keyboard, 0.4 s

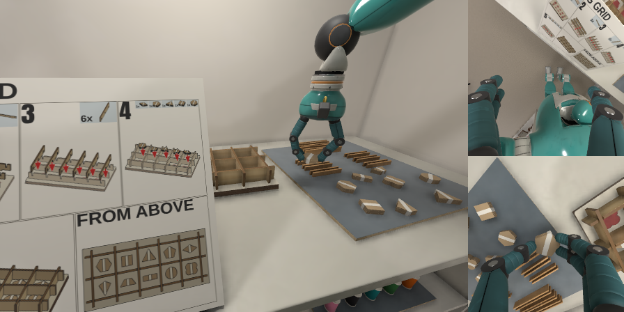R 191 168 369, 0 100 0, -94 0 35, 28, tips 0 -23 146, 12 22 147, -12 22 147. L -273 -190 -41, 0 100 0, 70 0 72, 126, tips 0 75 145, 12 -74 147, -12 -74 147. Base. Head -46 25. Camera 264, 0 42 91, 100 0 0

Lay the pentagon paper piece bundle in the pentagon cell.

R> a28 w12 e17 x15
